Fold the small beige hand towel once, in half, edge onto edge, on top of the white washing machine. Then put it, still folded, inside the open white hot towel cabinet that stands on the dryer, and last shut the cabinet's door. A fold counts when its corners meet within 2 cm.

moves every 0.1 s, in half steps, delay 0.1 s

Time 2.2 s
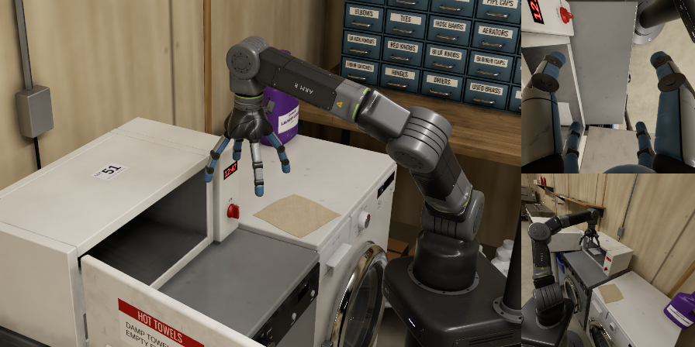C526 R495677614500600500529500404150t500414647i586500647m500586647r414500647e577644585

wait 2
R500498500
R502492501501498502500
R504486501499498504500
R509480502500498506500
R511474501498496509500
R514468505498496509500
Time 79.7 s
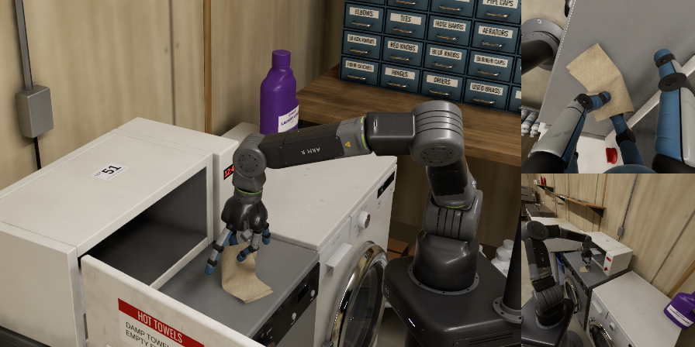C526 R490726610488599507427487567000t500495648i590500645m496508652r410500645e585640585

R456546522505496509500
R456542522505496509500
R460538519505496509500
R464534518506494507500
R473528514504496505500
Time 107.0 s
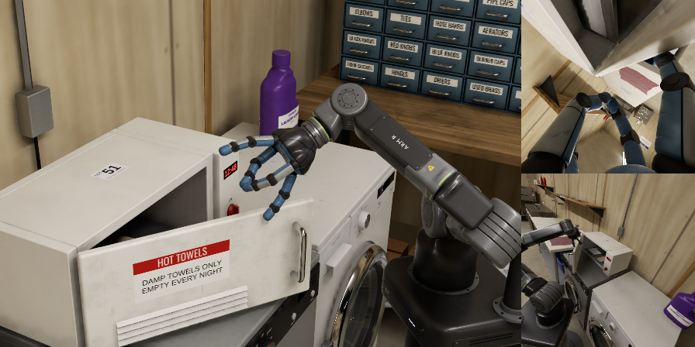C526 R494666582421551466538498407000t500495646i589501645m500505646r410500645e608674551

R427502610502528499500e420484518
R424502602502526501500e419484522
R425502596501524502500e422486526
R424502585501522502500e425490529
R428502576500520500500
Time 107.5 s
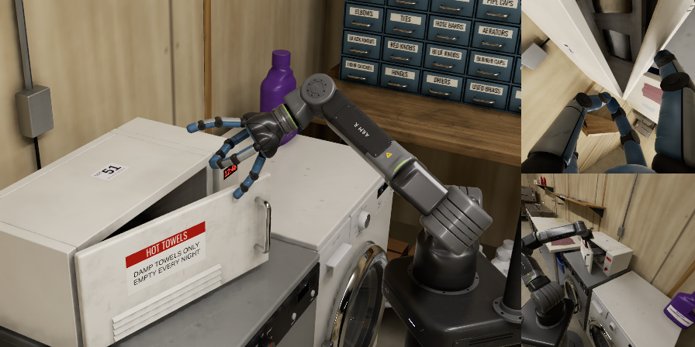C526 R478666606416552484517499402000t500495646i589501645m500505646r410500645e590670556

R433502564500516500500
R441502556500514500500
R448500545501510502500
R456502535501508502500
R466502526502506501500
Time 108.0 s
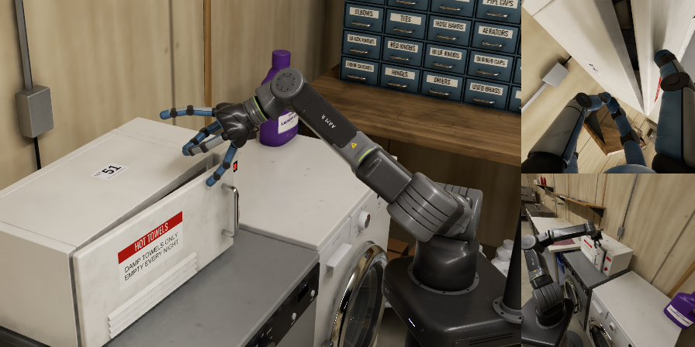C526 R463667621415552495505498400000t500495646i589501645m500505646r410500645e576668563

R476500517
R488500510500502500500
hold
R499500502
hold
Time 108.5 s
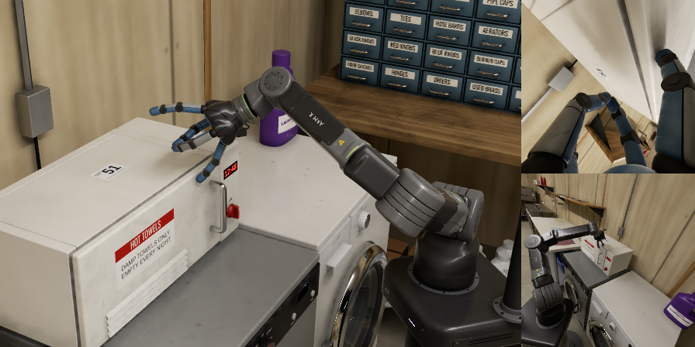C526 R458667625414552497502498400000t500495646i591501644m500505646r410500645e572667566

hold
R518494491t500513491i501499500m500480486r498500499e511508489
R538486479t500507496i505499498m500488493r489500494
R559474467t500494500i516499491m500504499r484500491
R567464465t500496500i522500485m500504500r481500488
R569450464t500492500i518500487m500509500r484500489
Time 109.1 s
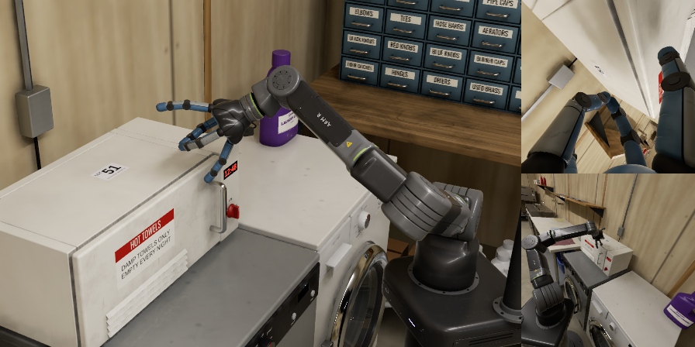C526 R463665622414551498502499400000t500494646i597500642m500506646r402500641e576668563

R566442467t500497501m500505501r491500493
R556444470t500493501m500508501r495500496
R546452477t500489500m500511501
R527470484t500484500m500516501
Rt500483500m500518500
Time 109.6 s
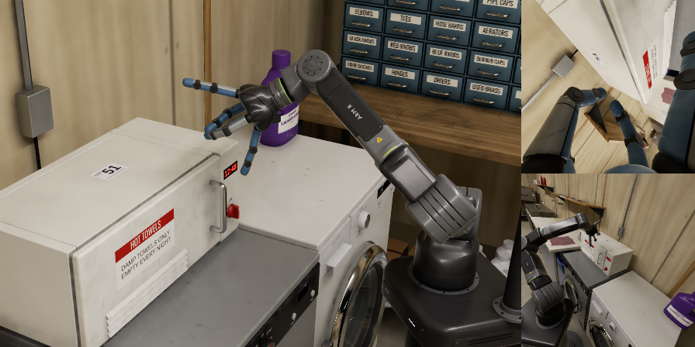C526 R477653615414551498502499400017t500483647i614500629m500516646r385500629e586667559

Rt500482500m500519500
Rt500483500m500519500
Rt500486500m500515500
Rt500492500
hold
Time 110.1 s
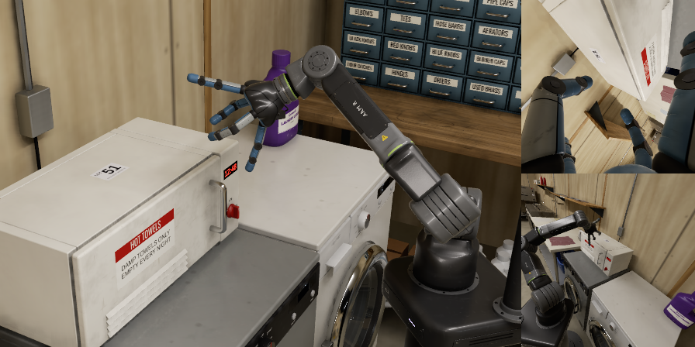C526 R479652614414551497502499400070t500456647i614500629m500543647r385500629e587666559

hold
hold
hold
hold
hold
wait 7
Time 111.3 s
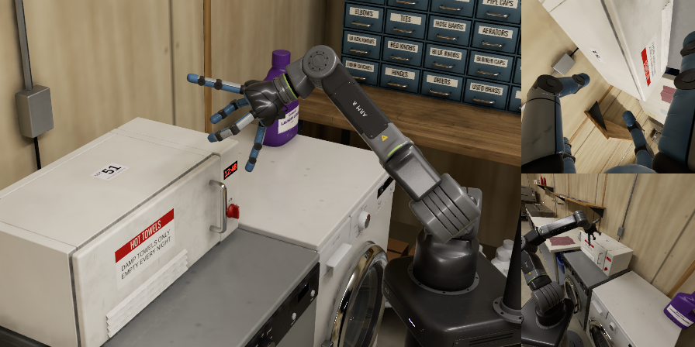C526 R479652614414551497502499400078t500453647i614500629m500547647r385500629e587666559

done
